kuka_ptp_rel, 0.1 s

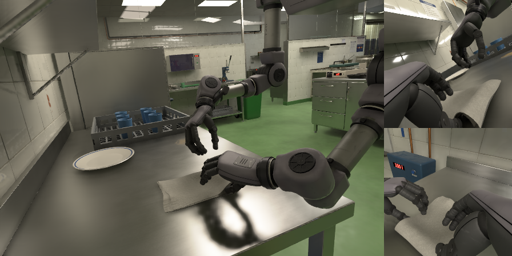R joints -5 1 91 -142 57 163, 423 -50 88, -11 46 -88, 97 24 0, 31, tips 15 24 124, 23 70 125, 5 70 125, -13 70 122, -33 71 110. L joints 4 2 50 -82 59 65, 450 66 37, 24 -60 -76, -49 60 -63, 41, tips 15 -19 125, 23 -75 126, 5 -75 125, -13 -75 122, -34 -76 109. Torso joints 670. Base. Camera 678 529 320, -33 -91 -25, -93 36 -10

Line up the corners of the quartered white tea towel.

L: PTP_REL {A1 0.30, A2 -0.23, A3 -0.32, A4 -0.15, A5 -0.14, A6 -0.06}
L: GRIP(41.6)
